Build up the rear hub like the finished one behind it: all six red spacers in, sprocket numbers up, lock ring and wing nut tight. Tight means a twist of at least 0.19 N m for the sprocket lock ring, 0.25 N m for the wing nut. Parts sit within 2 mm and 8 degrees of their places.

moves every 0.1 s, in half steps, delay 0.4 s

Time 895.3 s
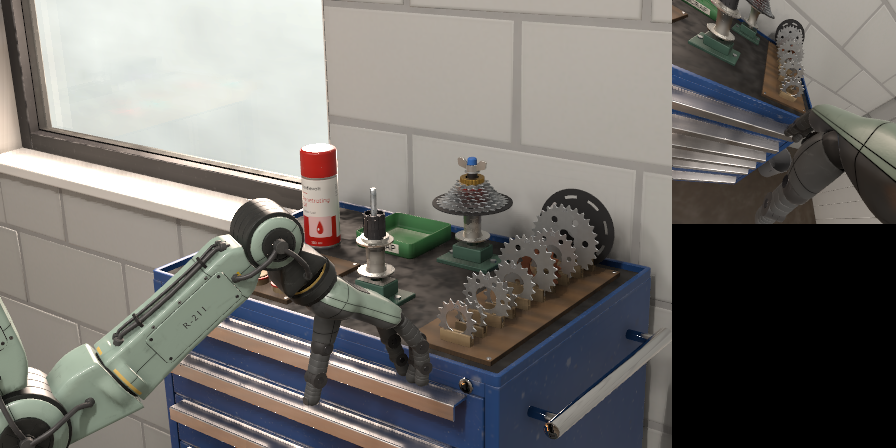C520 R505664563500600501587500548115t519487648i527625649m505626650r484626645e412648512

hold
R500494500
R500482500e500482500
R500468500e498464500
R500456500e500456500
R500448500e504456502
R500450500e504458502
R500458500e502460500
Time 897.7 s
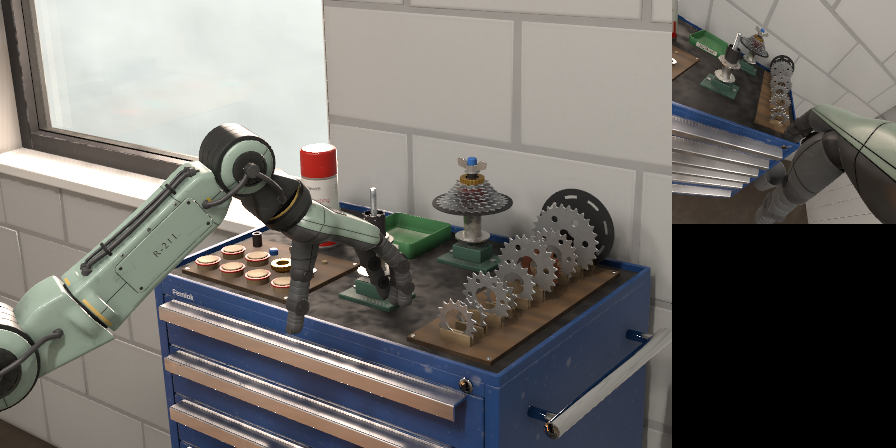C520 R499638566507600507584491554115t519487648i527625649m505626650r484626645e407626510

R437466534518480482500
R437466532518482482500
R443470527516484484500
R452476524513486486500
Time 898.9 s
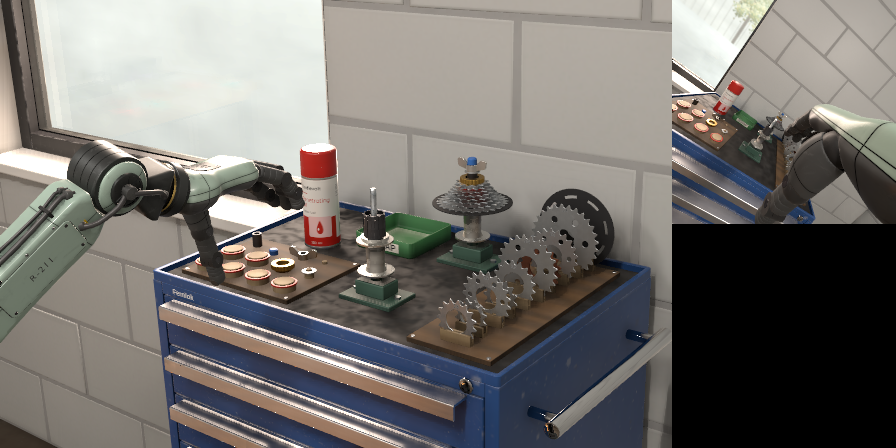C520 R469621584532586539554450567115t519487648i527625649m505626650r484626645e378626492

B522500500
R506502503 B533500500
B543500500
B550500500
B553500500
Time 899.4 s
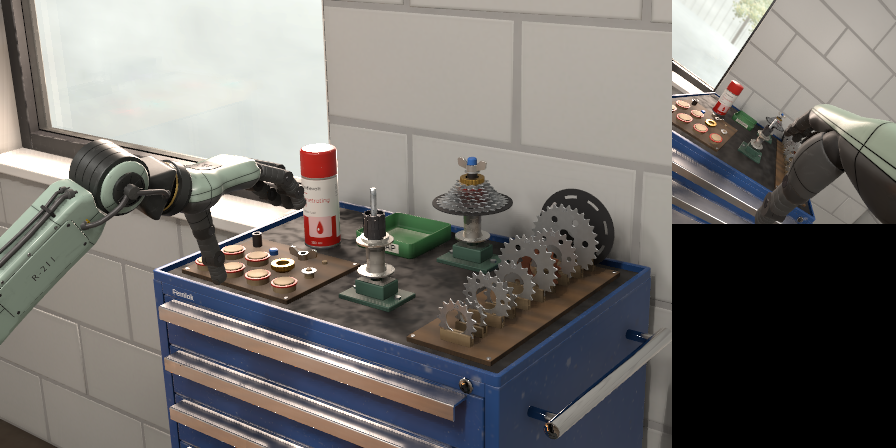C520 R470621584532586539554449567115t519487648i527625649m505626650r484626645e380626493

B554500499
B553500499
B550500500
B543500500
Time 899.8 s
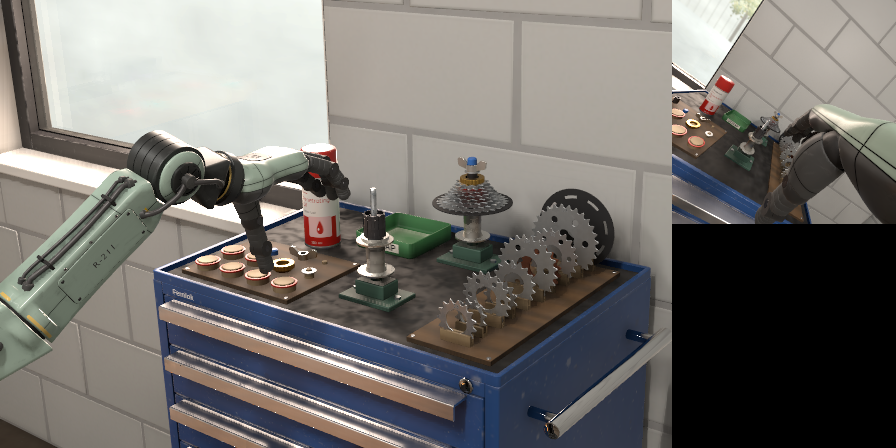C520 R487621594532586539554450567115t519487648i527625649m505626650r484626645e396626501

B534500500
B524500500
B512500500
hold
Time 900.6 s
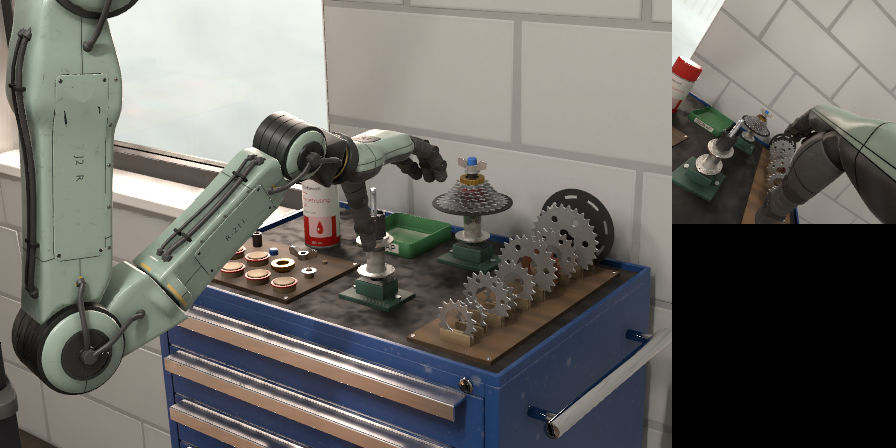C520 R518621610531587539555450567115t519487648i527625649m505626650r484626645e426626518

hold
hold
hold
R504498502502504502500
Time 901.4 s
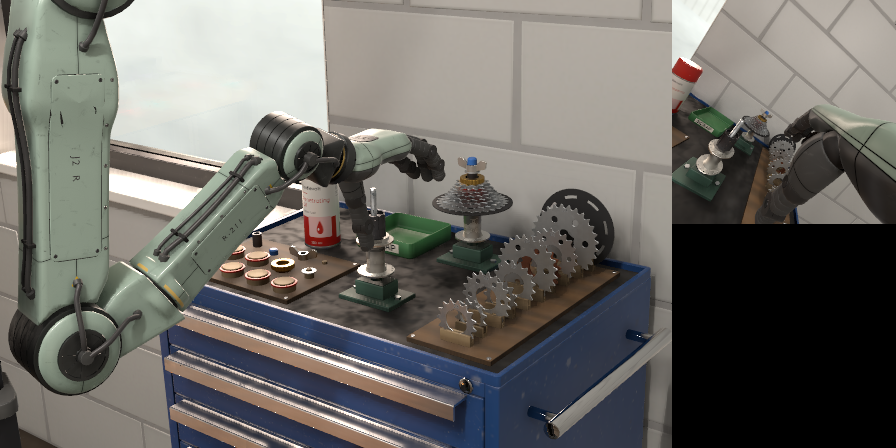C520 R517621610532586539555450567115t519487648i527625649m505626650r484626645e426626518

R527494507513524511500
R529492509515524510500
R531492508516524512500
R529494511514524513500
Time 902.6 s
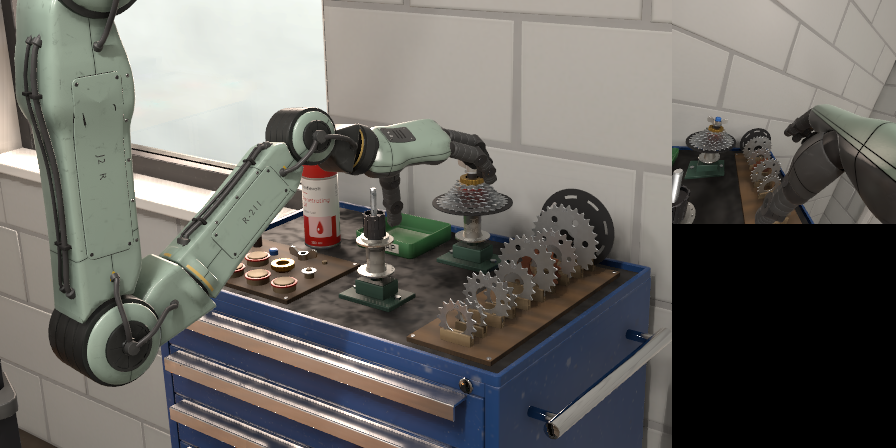C520 R534617615533581549586453518115t519487648i527625649m505626650r484626645e437628525

hold
Rt499490496i501509496m500517495r498516494
Rr497516494
Ri501508497m500517495r497516493
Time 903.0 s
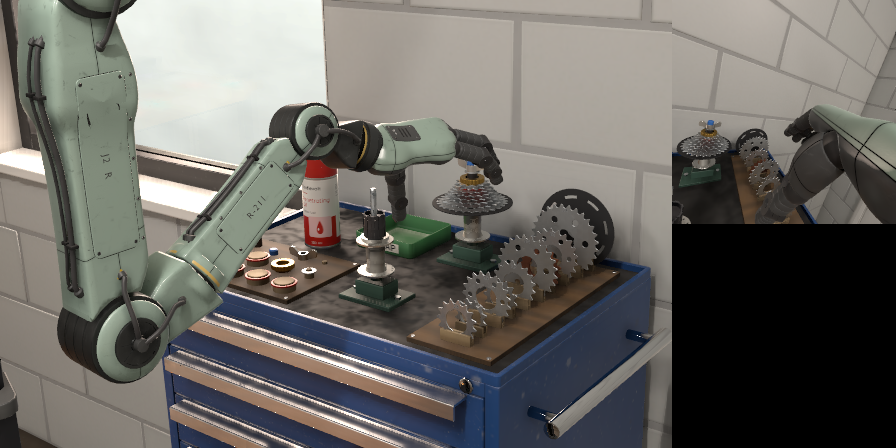C520 R535617615533581549588455515115t519487648i527625649m505626650r484626645e437628526

Ri501507497m500514495r498516492
Ri501507497m500511496r499514492
Ri501508496m500509497r499511493
Ri501508496m500506498
Ri500507496m500506498r500503498
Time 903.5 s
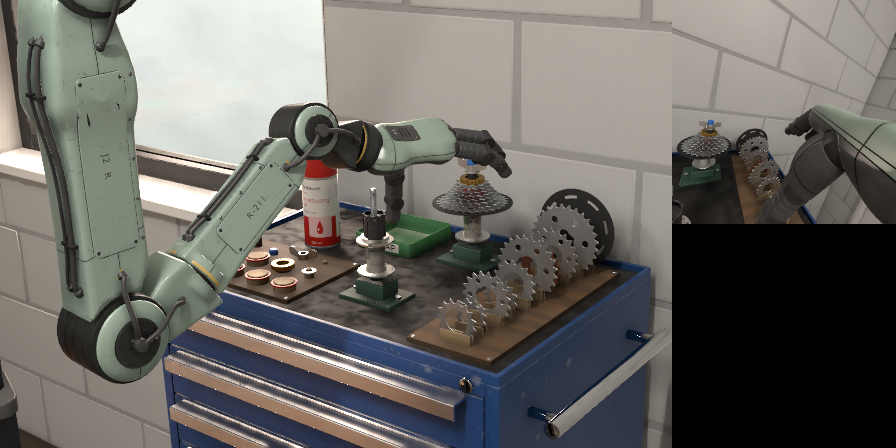C520 R535617615533581549588455515115t519478644i528630647m505643645r481643639e437628526

Ri500505497m500506498
Rm501505498
Rm501505498
Rm500504498
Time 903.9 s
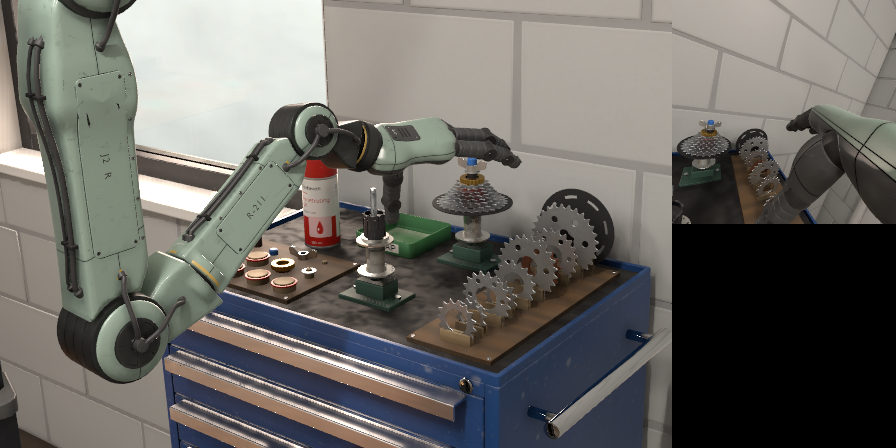C520 R535617615533581549588455515115t518477644i529638644m505657641r480659630e437628526

hold
R507500505502504502500
R515502510506508503500
R526504517509514505500
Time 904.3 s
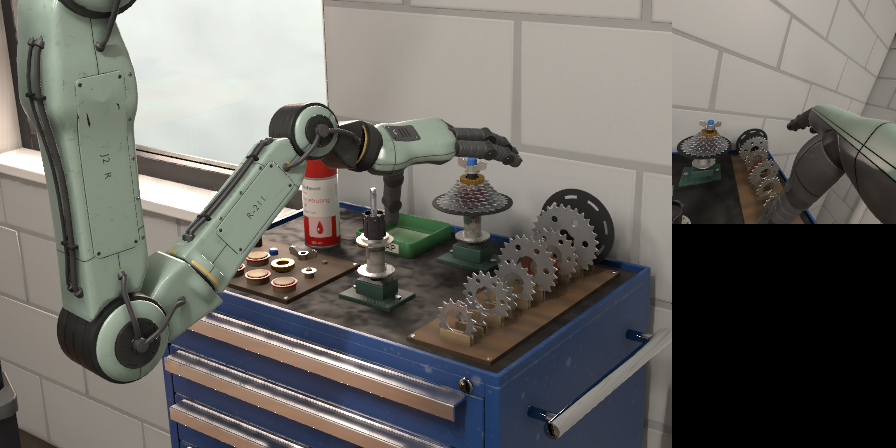C520 R535617615533581549588455515115t518477643i529639643m506665637r480660630e437628526

R533502522511518509500
R539504528513520511500
R544504529513522511500
R544502531513524511500
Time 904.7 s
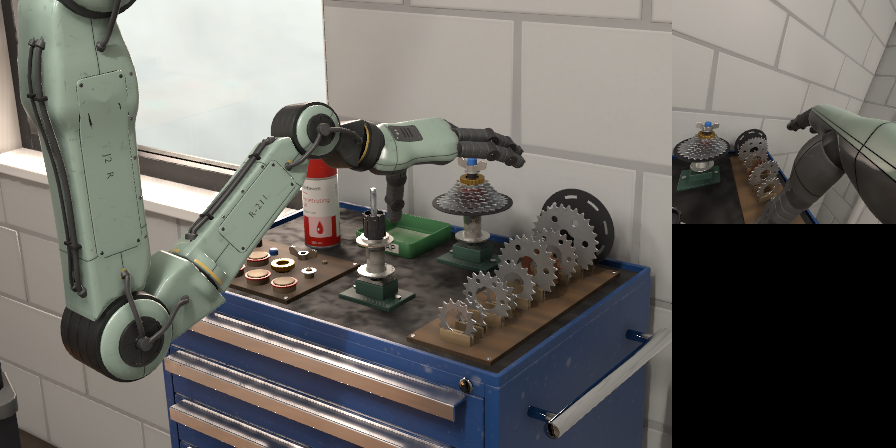C520 R537617617534580550589456510115t518477643i529639643m505667637r480660630e440628529

R542504529514524513500
R542504529513522511500
R544504529513522511500
R544504531513524511500
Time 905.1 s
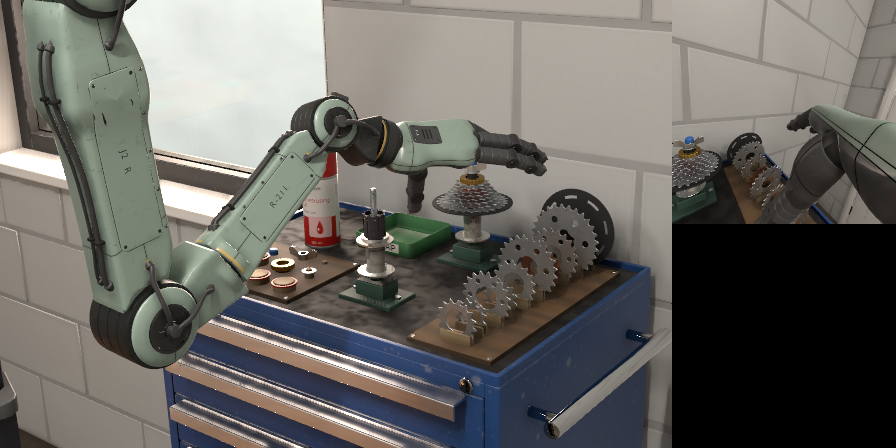C520 R547618623536577552592463491115t518477643i529639643m505667637r480660630e448627538

R542506531513524511500
R542506529514524513500
R542504529516524512500
R542502529515522510500
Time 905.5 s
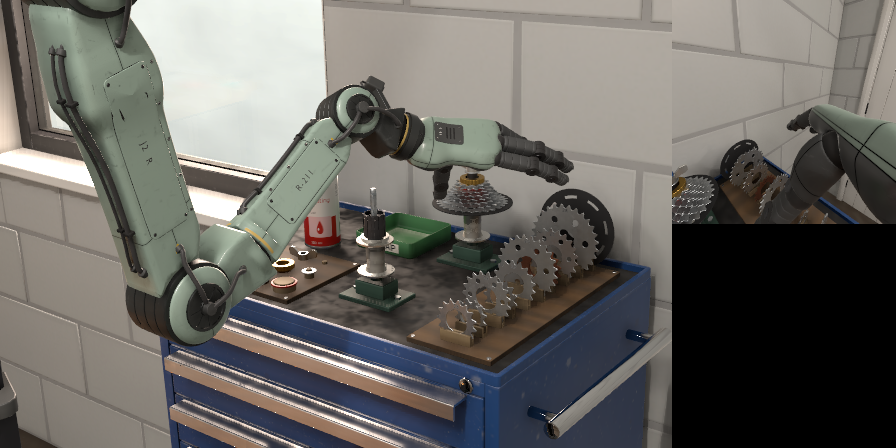C520 R555618628538575554592472473115t518477643i529639643m505667637r480660630e454625545

R542504529513522511500
R537504526511520511500
R533502520509516507500
R524500513507512505500
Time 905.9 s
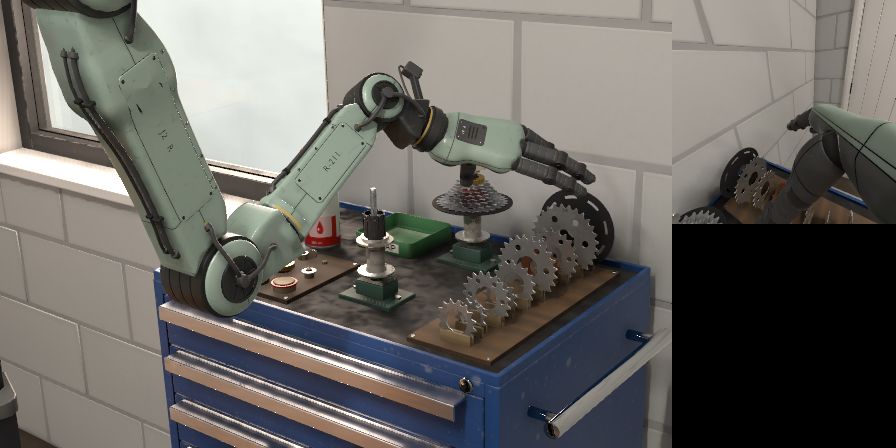C520 R567620636542572555586487451115t518477643i529639643m505667637r480660630e465620558

R515500508504510504500
R507500505
hold
hold
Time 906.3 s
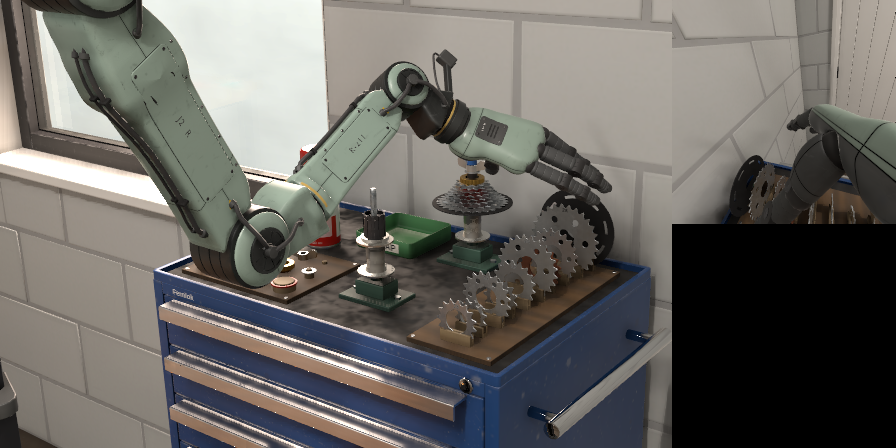C520 R574620641545570555580496440115t518477643i529639643m505667637r480660630e470616564

hold
R500498498500500502500i501504498
Rt500503502i501499501m501494504r500490506
R500500500t501506503i501492504m502480510r502445515
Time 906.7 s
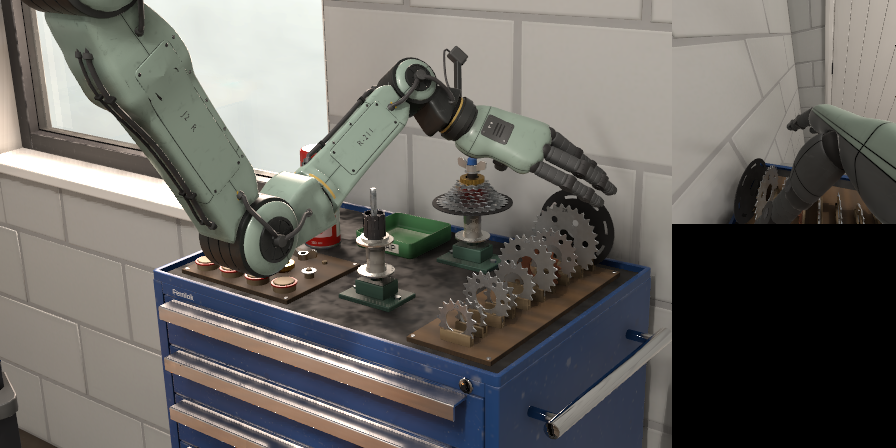C520 R576620642546570555577499436115t518477643i529639643m505667637r480660630e472614567

Rt501508503i501487506m502470512r505401487
Rt501507503i501489505m502469508r506411449
Rm501480503r504453444
Rr502489469
hold
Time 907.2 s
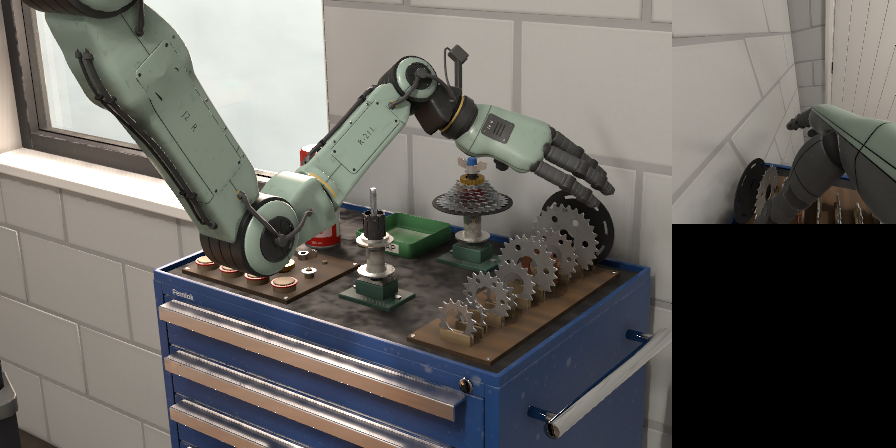C520 R576620642546570555577499436115t519480645i530637644m506658642r480638640e473614567

Rr500500493
R502500500500498498500t500507501i500494501m500496500
R502500502496494498500t500511501i500490501m500493500
R504500504494488499500t500512500i500489500m500490500
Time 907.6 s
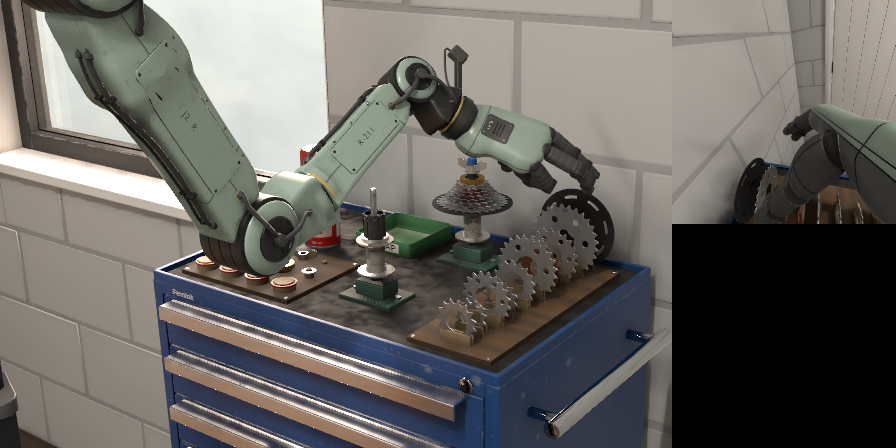C520 R576620642546570555577499436115t520487648i531626649m508627650r486548587e473614567

R509498505490482499500t500511500i500490500m500490500
R509500507488480499500t500510500i500490500m500489500
R509500509488476497500t500510500i500490500m500489500
R509500509486474498500t500511500i500490500m500489500
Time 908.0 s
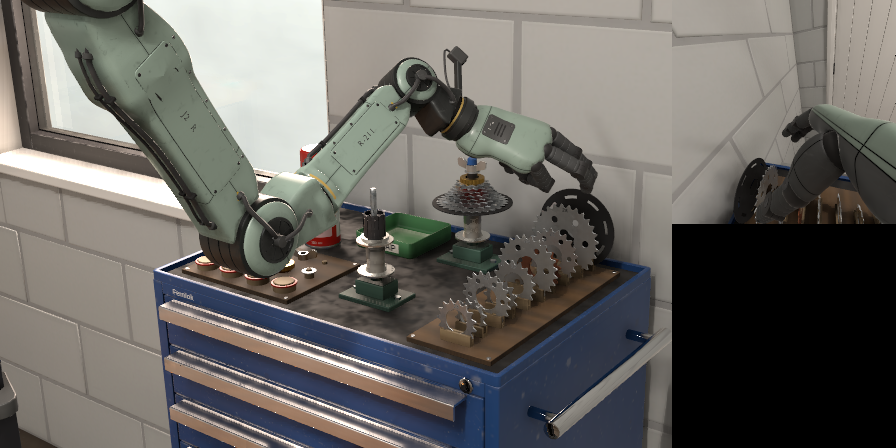C520 R577620643544571555579497439103t520497649i531617650m508621650r486548580e473614566

R509498507486476498500t500511500i500490500m500490500
R509498509486476498500t500510500i500490500m500490500
R509498509486474498500t500509500i500489500m500490500
R511496509486474498500t500509500i500489500m500489500
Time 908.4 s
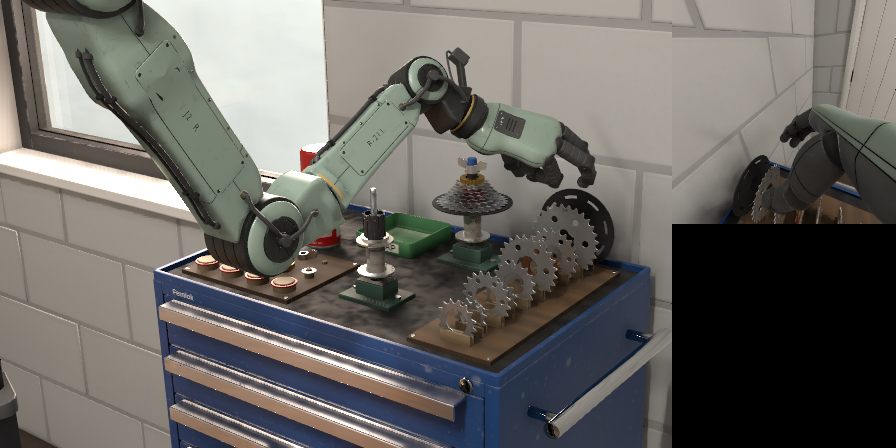C520 R578621644537575555587492452079t520508649i531605650m508608650r486548580e474614566

R509498509486474500500t500509500i500489500m500489500
R509500509486476500500t500509500i500495500m500489500
R509500509488476497500t500502500i500495500m500496500
R509498509488474497500t500503500m500496500
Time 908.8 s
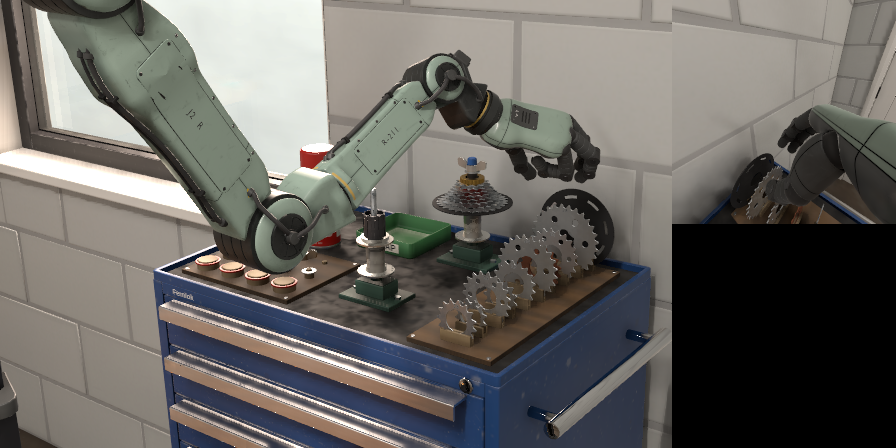C520 R580621646528581552595486471053t520521649i531592650m508595650r486548580e478613566

R509500509486474498500t500502499m500499499r500500499
R509500509486476498500t501511498i499495499m500494499r500500497
R509498511486476498500t500501500i500500499m500499500r501500500
R509498511486474500500t500504499i500498499m500499500r500500499
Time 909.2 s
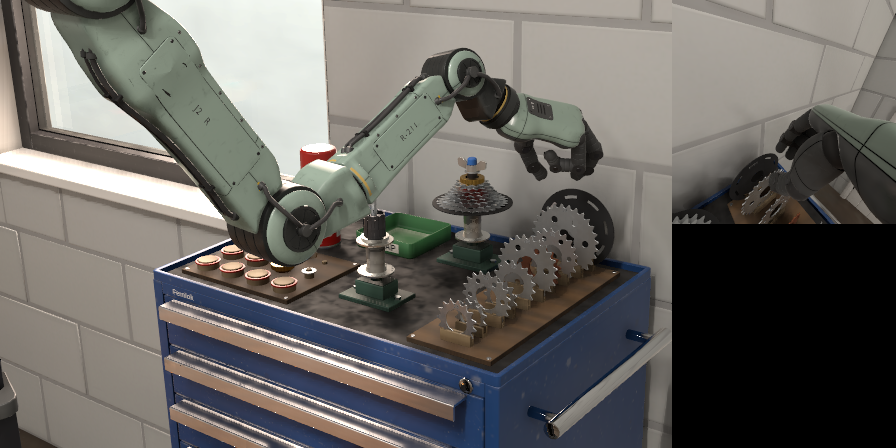C520 R582621648519586547598483492032t520531649i531582650m508582650r486548580e482610566

R509498511486474500500t499496501i501503501m500502501r500500501
R509500509486476498500r500500501
R509500511486476498500
R510502513486474498500
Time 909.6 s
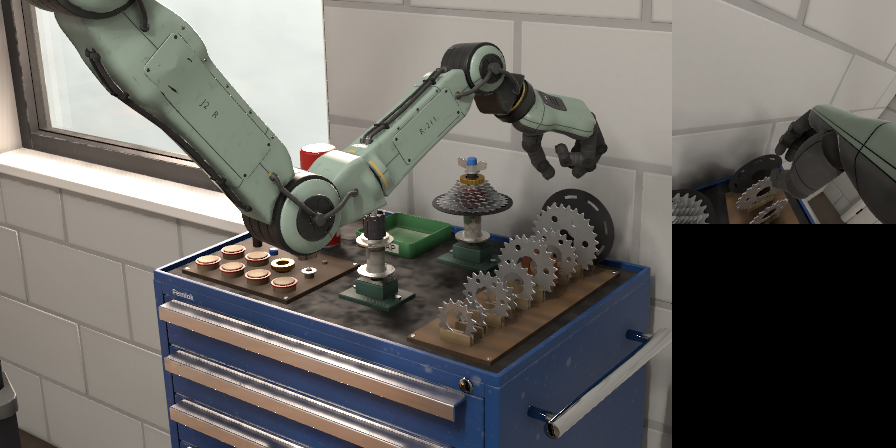C520 R583621650511591540598482513022t520537648i530577649m508578649r487548578e487607568

R510502513488474497500
R510504515488476499500
R510504515486476500500
R510506515486476498500
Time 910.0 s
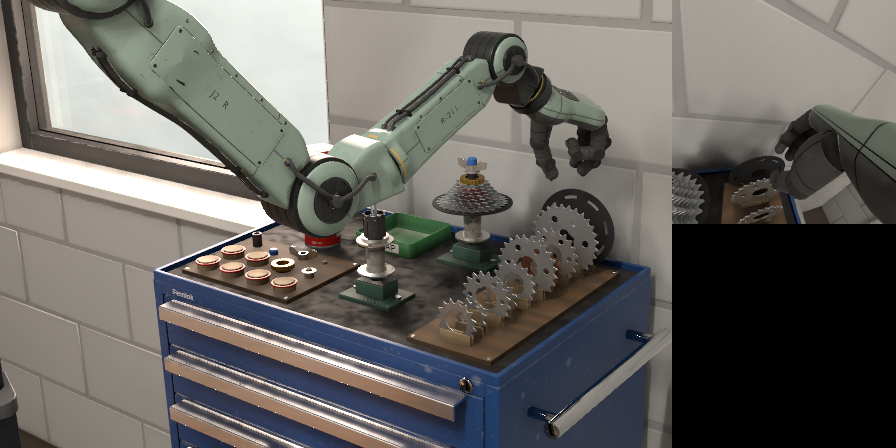C520 R585621652505595530593484534027t519533649i531580650m508580650r487548580e492602570

R510508517486476498500
R512510519486474498500
R512512521486474498500
R512514519488478497500
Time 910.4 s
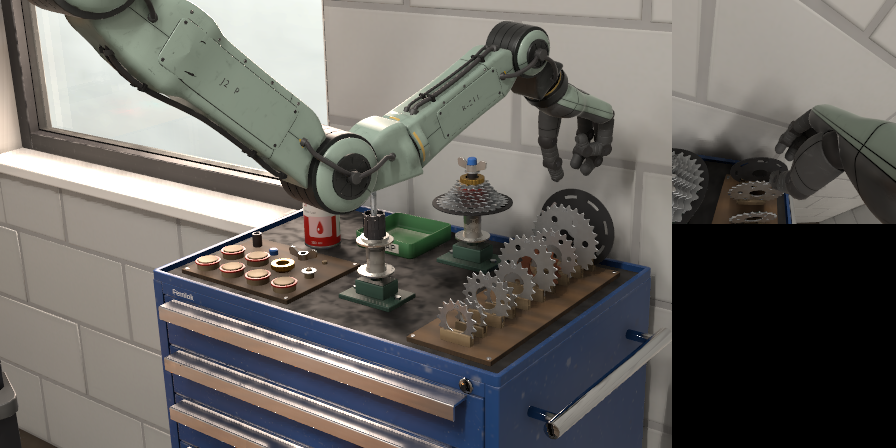C520 R587623655501598520584488553028t519533649i531580650m508580650r487548580e498595573

R512512517490480497500
R510510513492484499500
R505506509496490498500
R503504506498494498500
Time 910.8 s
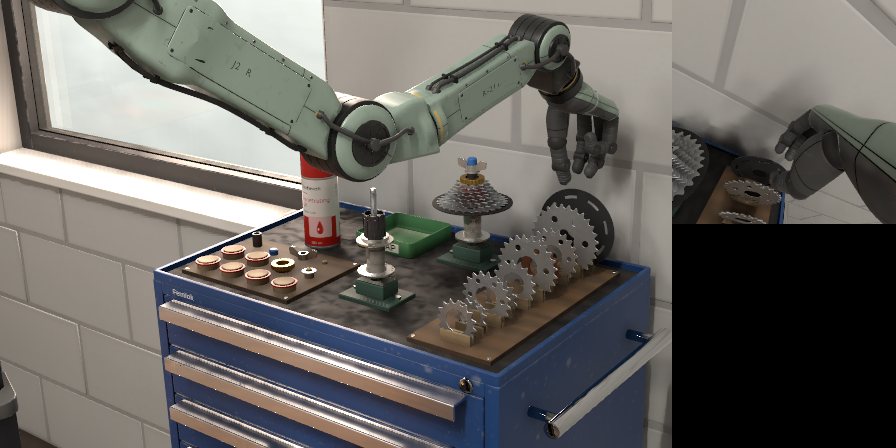C520 R590626659499600507570495571028t519533649i531580650m508580650r487548580e506584579

hold
hold
R500500500500500500500
hold
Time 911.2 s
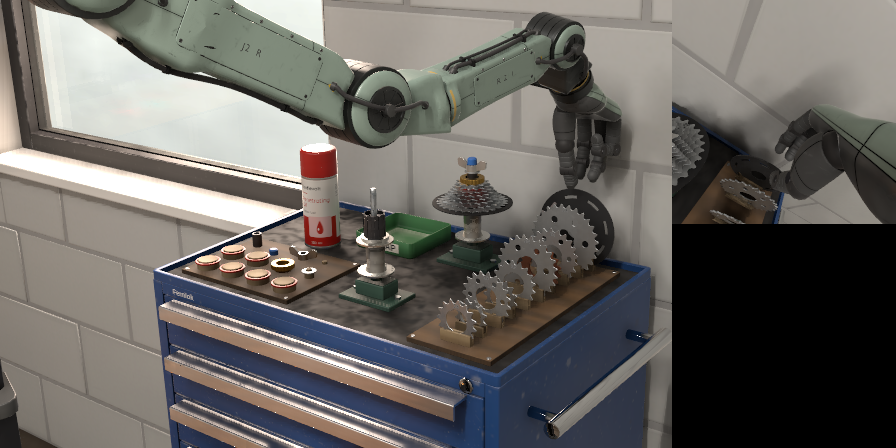C520 R592628661500600502562499578028t519533649i531580650m508580650r487548580e509578581

hold
R500502500
R500508500
R500510502
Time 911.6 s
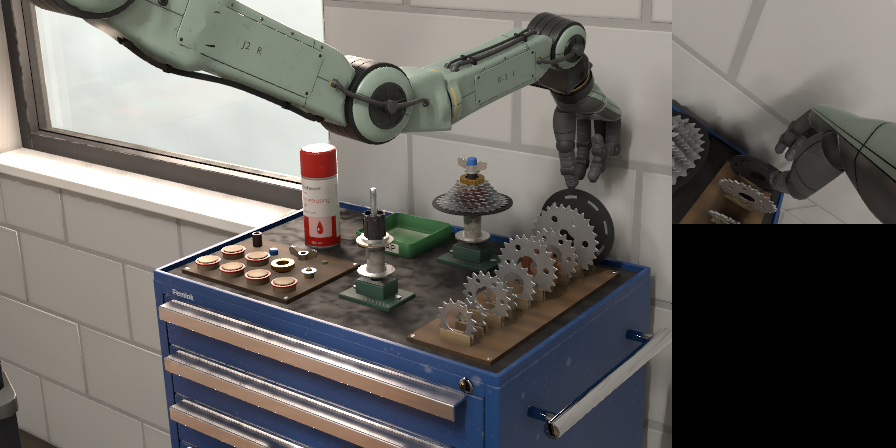C520 R592628661500600501561499579028t519533649i531580650m508580650r487548580e509577582

R500510502
R500510502
R498512500
R498512500
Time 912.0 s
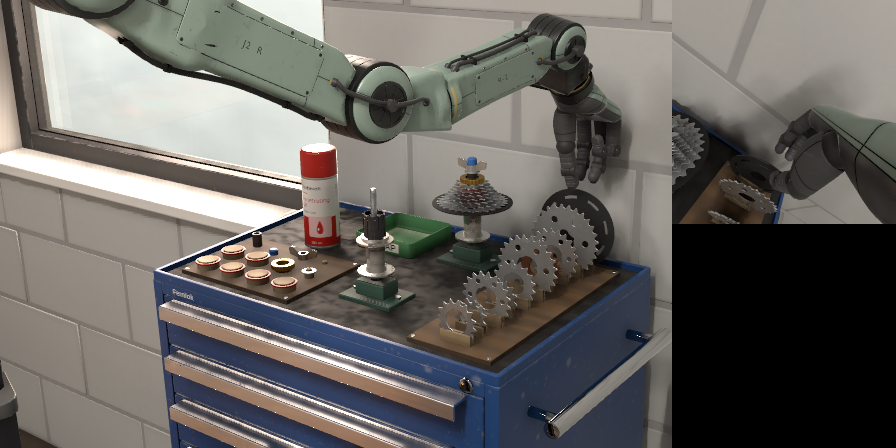C520 R592629661500600501561499579028t519533649i531580650m508580650r487548580e509577582

R500512500
R500510500
R500510500
R500512500
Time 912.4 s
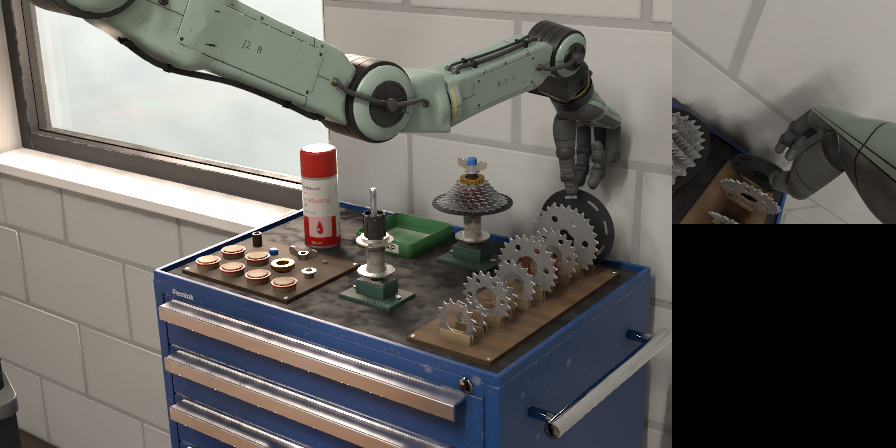C520 R592631662500600501561499579028t519533649i531580650m508580650r487548580e509577582

R500512500
R500508500
hold
hold
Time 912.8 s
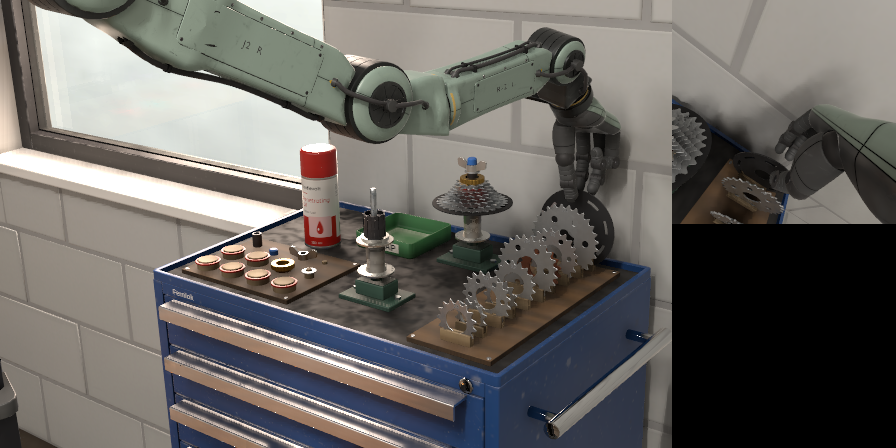C520 R592634662500600501561499579028t519533649i531580650m508580650r487548580e509577582

hold
R500500500500500502500t500503500i500496500m500497500
Rt500505500i500494500m500495500
Rt500505500i500494500m500495500
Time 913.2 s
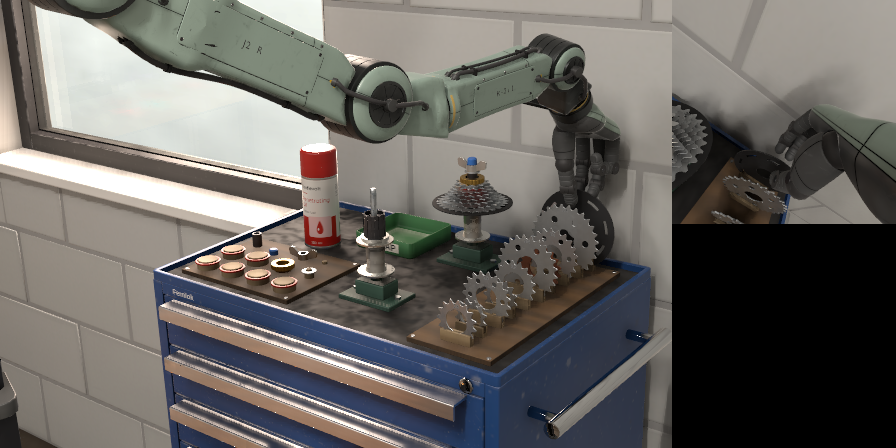C520 R592636662500600501561499579028t519533649i531580650m508580650r487548580e509577582

Rt500504500i500494500m500495500
Rt500504500i500494500m500495500
Rt500504500i500493500m500495500
Rt500504500i500493500m500495500
Rt500504500i500493499m500495500
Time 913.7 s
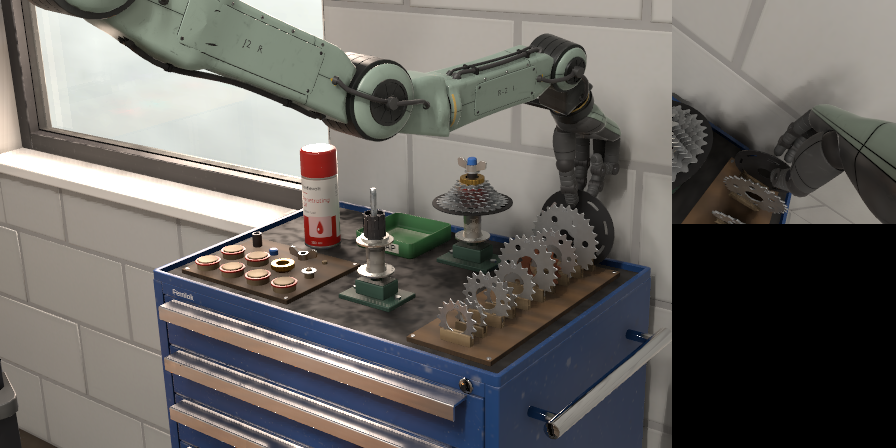C520 R592636662499600501561500579018t520537649i531574650m508575650r487548580e510576582

Rt500504500m500495500
Rt500504500m500495500
Rt500504499i499497499m500498499
Rt502518493i497490496m500493495r500500497
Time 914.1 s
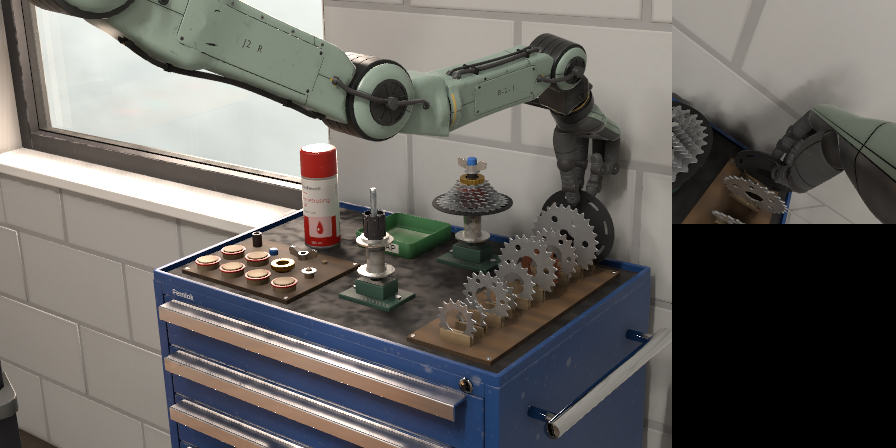C520 R592636662499600501561500579005t520543649i531565651m508568650r487548580e510576582

Rt504532485i495483492m499487491r500500496
Rt505536482i495480491m499485491
Rr500500496
R500496500i497479490m497485492
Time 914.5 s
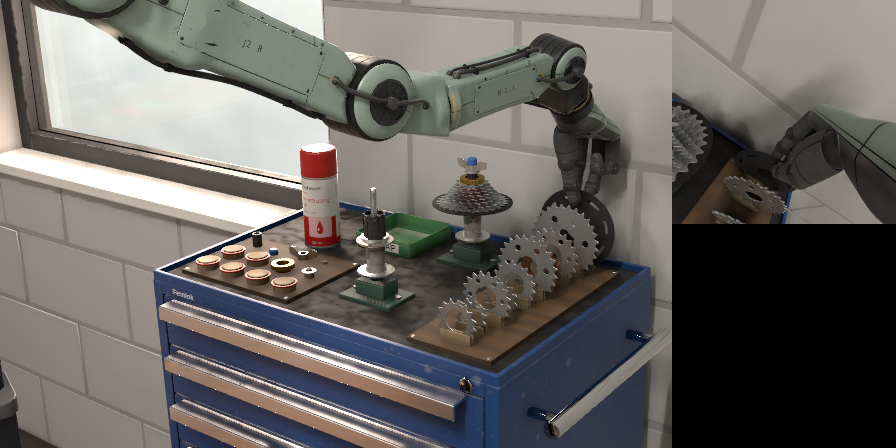C520 R592636662499600501561500579000t520545649i531563650m508564650r487548580e510576582

R500492500t506536482r500500497
R500488500r500501497
R498482500t503536482i494482491r500501497
R498474500
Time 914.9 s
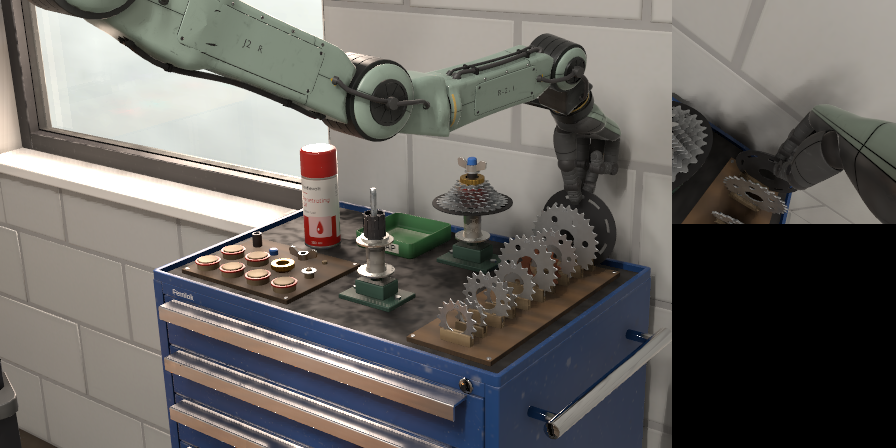C520 R592636662499600501561499579000t519547648i524561649m511562648r487548575e510576582

R498468500r500501497
R500470500
R500474500
R500478500t502536482i495480491m500487493r499502499
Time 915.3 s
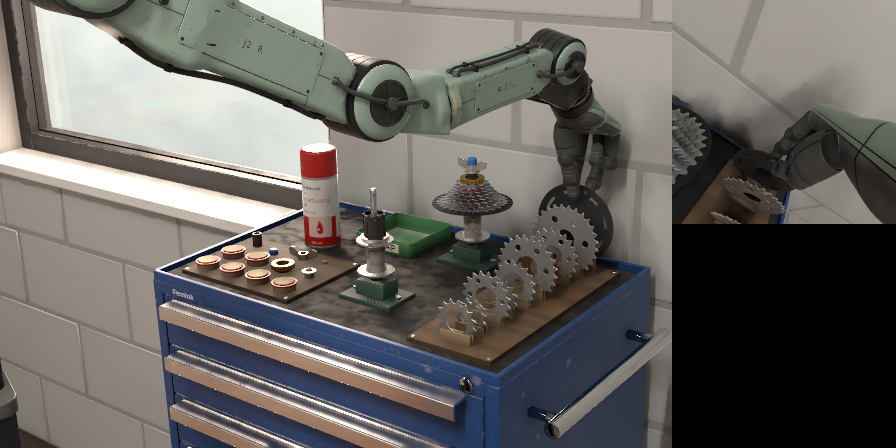C520 R592632662499600501561499579000t522547648i532561650m506562648r487549570e509577582

R500484500
R500490500
hold
Rt502535482i497478489
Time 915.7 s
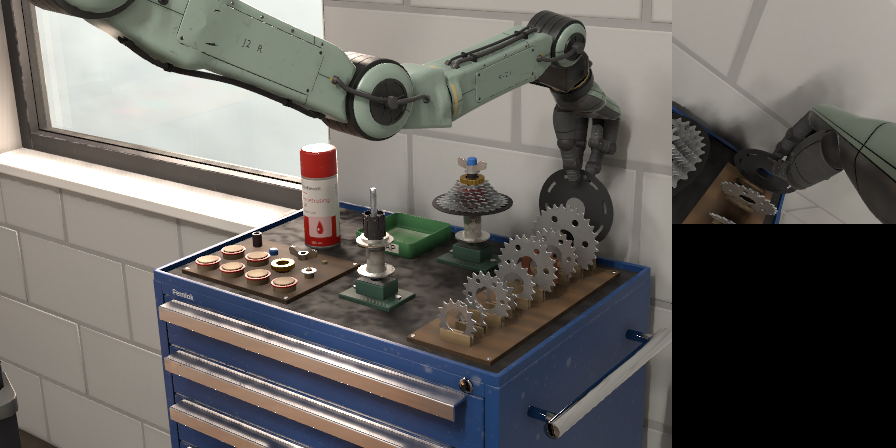C520 R592627662499600501561499579000t522547648i531562650m506562648r487550568e510576582

hold
hold
R500484500
R500466500
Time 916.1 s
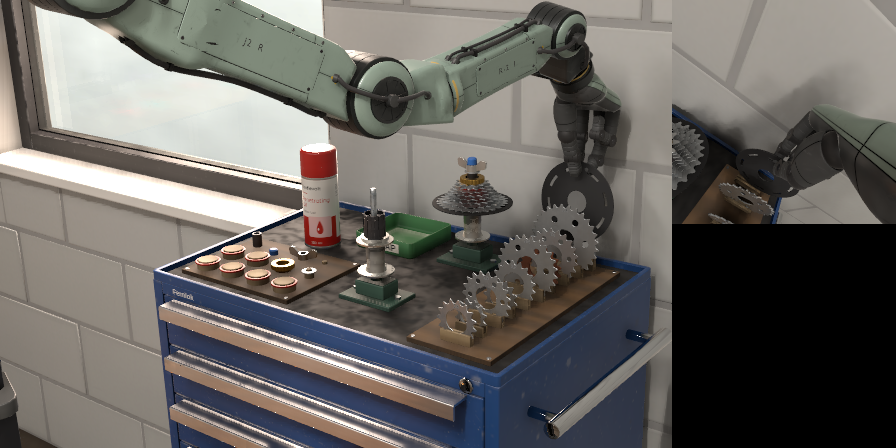C520 R592624662499600501561499579000t520548648i529563650m504561648r486552567e510576582

R500446500t501535482
R496436498
R487430495495492495500
R475432495489486489500
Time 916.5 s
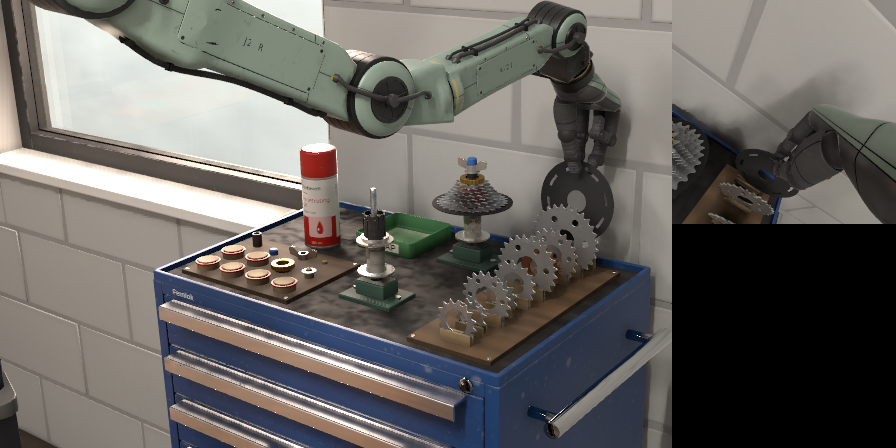C520 R592623662499600501561500579000t520548648i528562650m504561648r486552567e510575583

R467448492484482488500
R461468491482478486500t500535482i497478489
R459484491482476486500
R461490491482476486500
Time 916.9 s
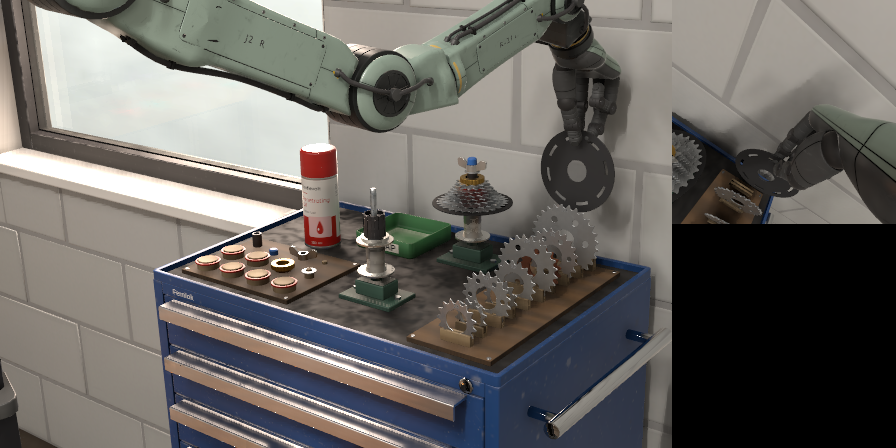C520 R590608661503600499558499581000t520548648i528562650m504561648r486552567e510574584

R461496491482476486500t499535482i495480490
R459498493482476486500
R459500493480476484500
R459500491480476484500
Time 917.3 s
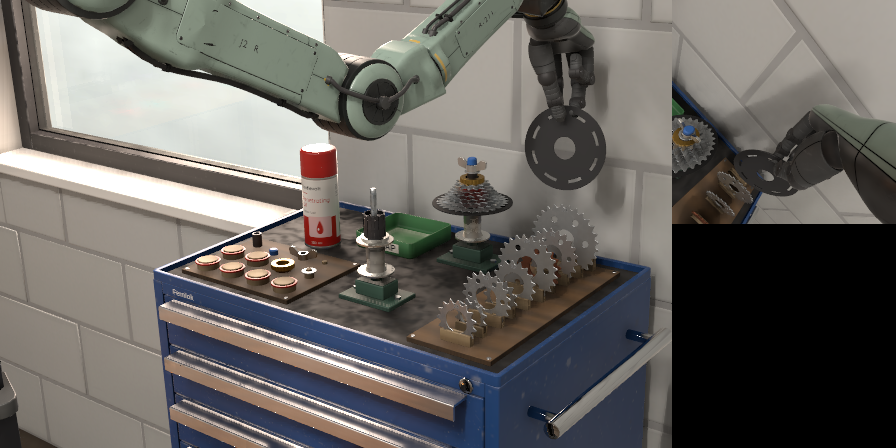C520 R582601659515598488544504590000t520547648i530561650m503562648r486552567e505579586

R461502491482476486500
R461502491482476486500
R463504490482476484500
R461504491482476484500
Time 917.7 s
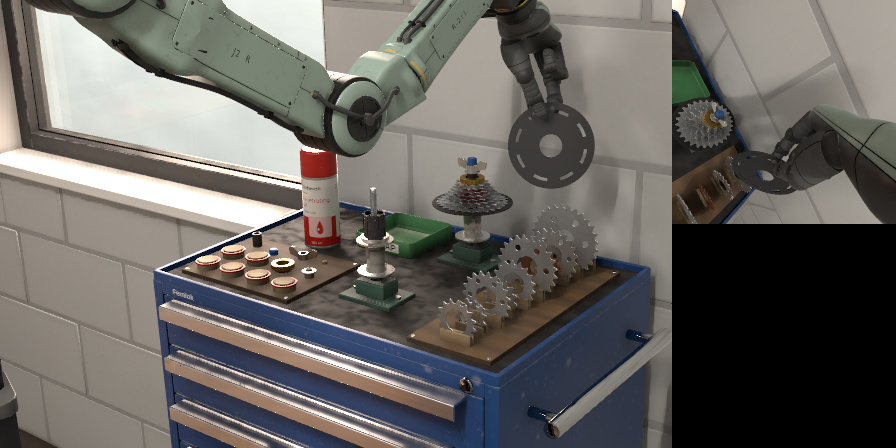C520 R575600657528594480530511595000t519547648i532561650m503562649r486552567e500583587

R458506489480478486500
R460504489482478486500
R460504489482478486500
R460504489482478484500
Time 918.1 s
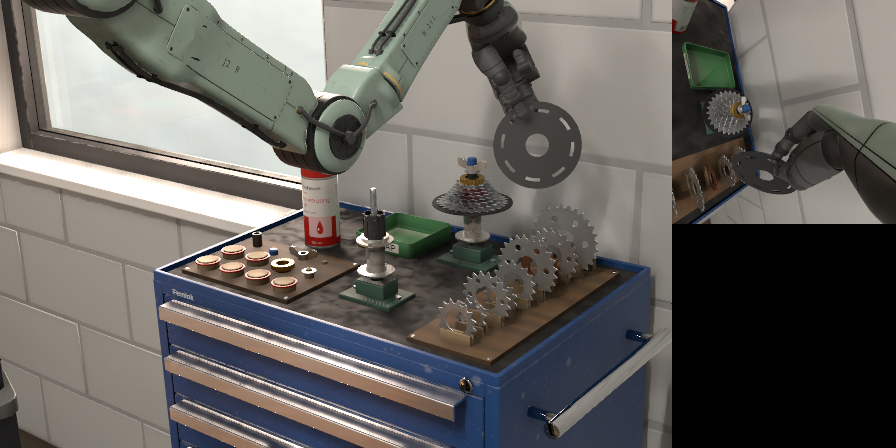C520 R566600655545586475512522597000t519547648i532561650m503562649r486552567e492591587

R460506487482478484500
R458508489480476486500
R458510489480478486500t498536482i493480490m503486492
R460510487482478484500
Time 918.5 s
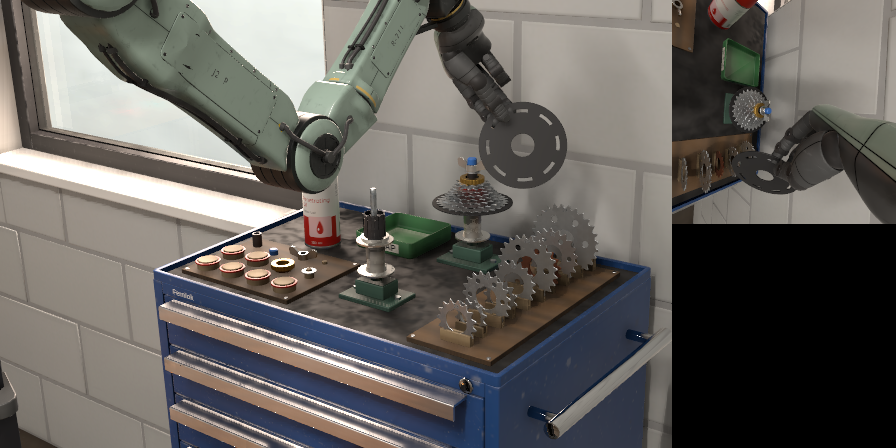C520 R558601652557577473500533594000t519547648i532561650m503562649r486552567e486595587

R460512487482478484500
R460510487482478484500
R458510487482478484500
R460510485480480484500
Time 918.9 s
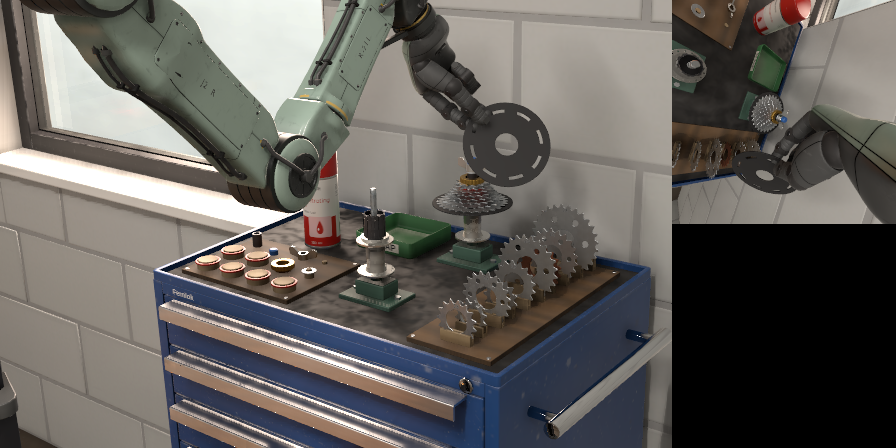C520 R550602650571566474488547588000t519547648i532561650m504562649r486552567e478601585

R462510484480480484500
R460512485482478486500
R460514485482478486500
R462512484480480484500
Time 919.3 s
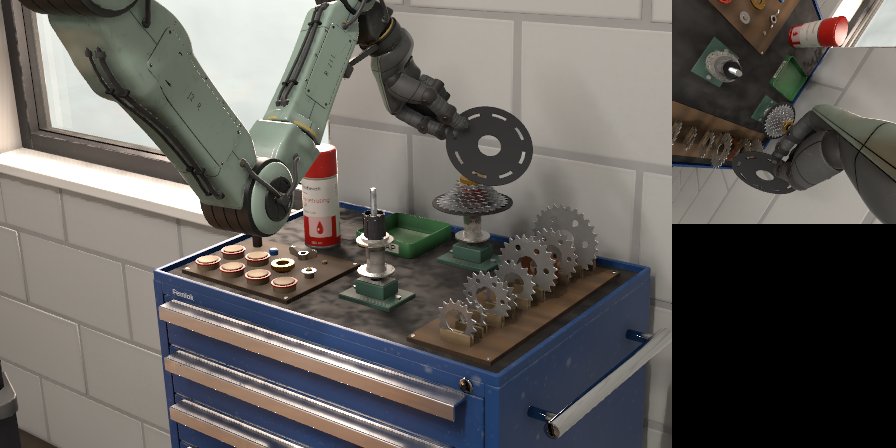C520 R541604647582553480480560577000t519547648i531561650m504562649r486552567e470607581

R460512485480480484500
R460516485480480484500i493479489
R460518485482480484500
R460516487482480484500
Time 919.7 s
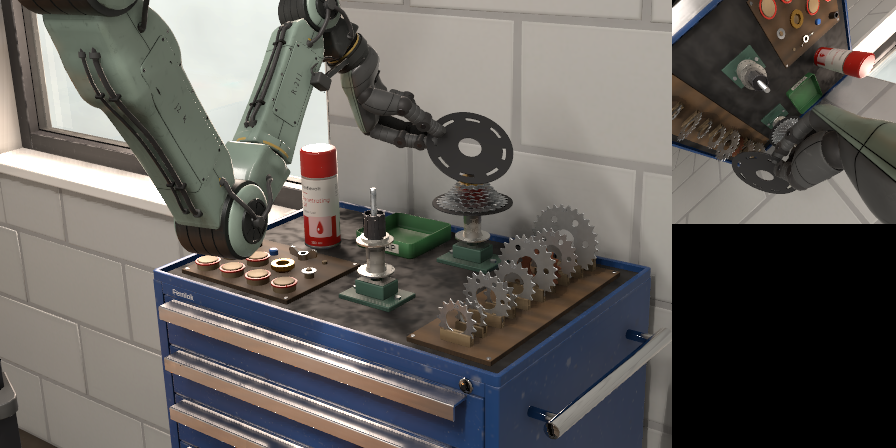C520 R532606644591539489475575562000t519547648i531561650m504562649r486552567e460614574

R460518485480480482500
R460518485480480482500
R460518485480480484500
R458518485480480484500
